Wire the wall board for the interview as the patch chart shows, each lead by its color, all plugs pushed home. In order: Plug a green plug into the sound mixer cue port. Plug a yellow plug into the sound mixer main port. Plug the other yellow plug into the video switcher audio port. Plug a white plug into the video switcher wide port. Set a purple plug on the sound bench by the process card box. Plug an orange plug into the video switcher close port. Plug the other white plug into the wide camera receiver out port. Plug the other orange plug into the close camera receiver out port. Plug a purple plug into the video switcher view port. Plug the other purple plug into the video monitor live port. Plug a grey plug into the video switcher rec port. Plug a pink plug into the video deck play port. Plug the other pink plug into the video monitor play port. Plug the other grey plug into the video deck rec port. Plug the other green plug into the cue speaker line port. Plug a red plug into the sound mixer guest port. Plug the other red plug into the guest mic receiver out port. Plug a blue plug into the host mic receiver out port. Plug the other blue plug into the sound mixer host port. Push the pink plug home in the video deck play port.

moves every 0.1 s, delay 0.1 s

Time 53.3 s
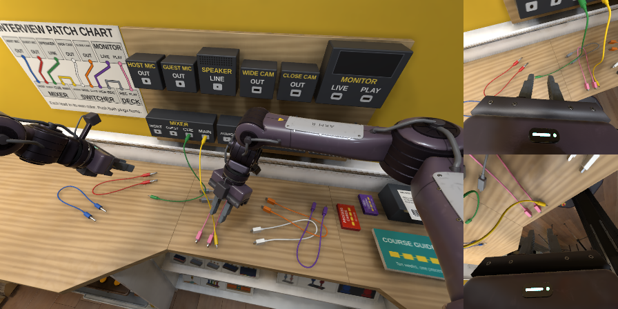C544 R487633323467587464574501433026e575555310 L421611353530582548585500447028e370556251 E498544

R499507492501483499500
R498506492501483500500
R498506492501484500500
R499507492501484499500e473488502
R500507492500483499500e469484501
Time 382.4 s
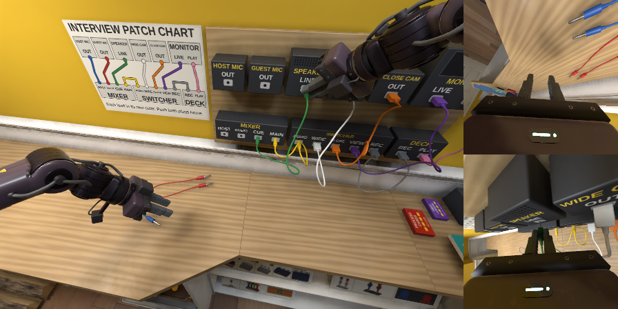C544 R545560370461570559581557486011e617543279 L452631330560579515459514590030e371556258 E498544

R500499502
R500500502
R500500502
R500500502
hold
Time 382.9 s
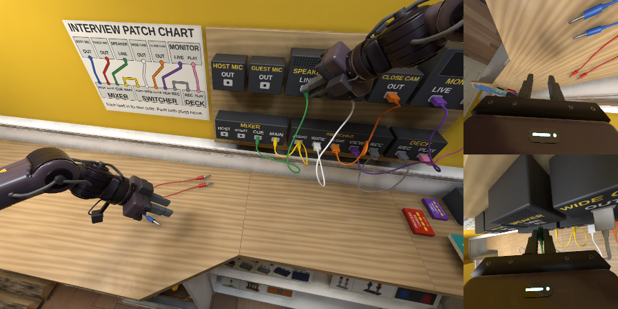C544 R545560371461570559581557486011e616543280 L452631330560579515459514590030e371556258 E498544

hold
hold
hold
R500500500
R500500501
R500500502
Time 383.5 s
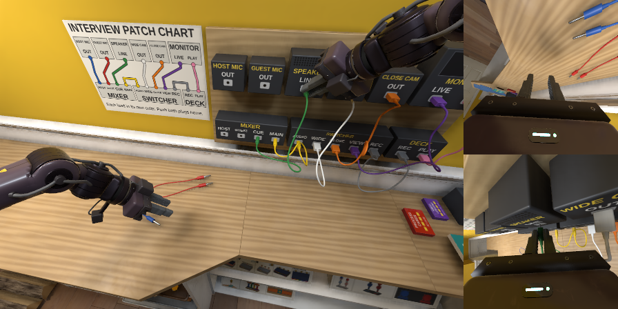C544 R545560371461570559581557486011e616543280 L452631330560579515459514590030e371556258 E498544

hold
R500500502
R500500503
R500500504
R501499504
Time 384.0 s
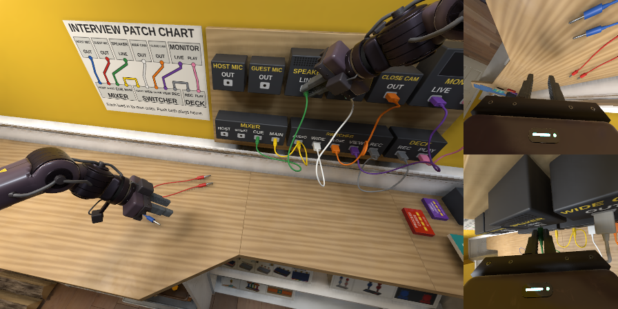C544 R545560372461570559581557486011e616543281 L452631330560579515459514590030e371556258 E498544

R501499505
R501500506
R501500506
R500500506
R500500506
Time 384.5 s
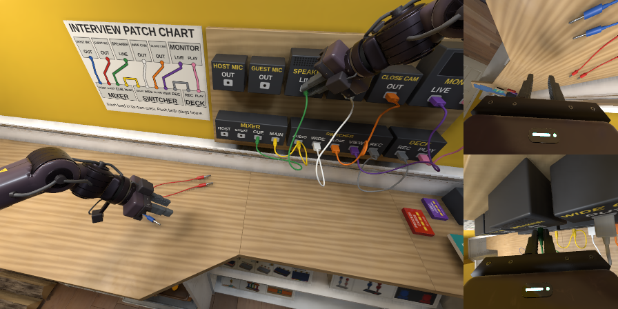C544 R545560374460571559581557486011e615543282 L452631330560579515459514590030e371556259 E498544

R501500505
R501500506
R501500507
hold
R501500508
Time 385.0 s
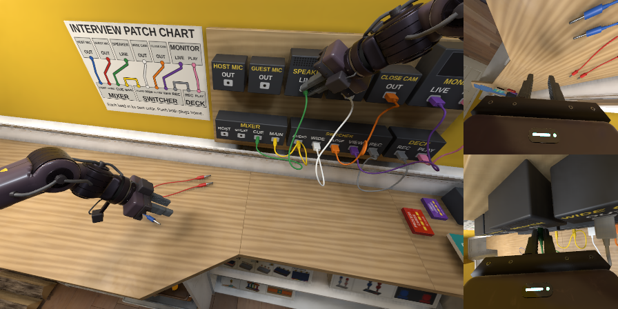C544 R545560374460571558581557486011e615543283 L452631331560579515459514590030e372557260 E498544

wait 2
R501500505
R500500503
R500500500
R499500498
hold
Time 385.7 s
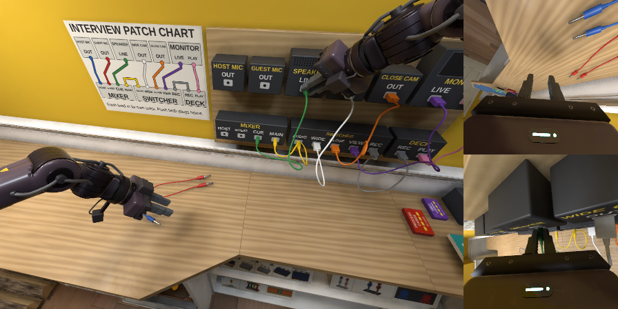C544 R545560374460570559581557486011e615543282 L452632331560579515459514590030e372557259 E498544

hold
R500499496
R500499495
hold
hold
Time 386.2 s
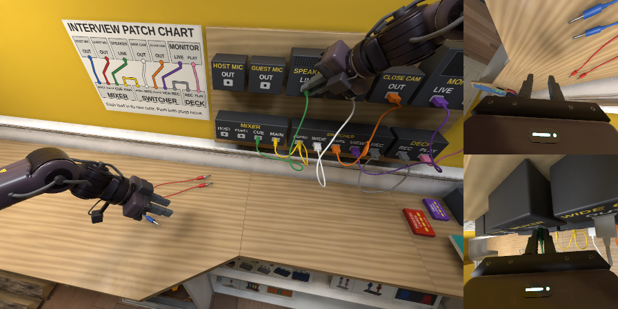C544 R545560372461570560581557486011e616543280 L452632330560579515458514590030e371556257 E498544

R500498497500500500500
hold
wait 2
R500498496500500500515
hold
hold
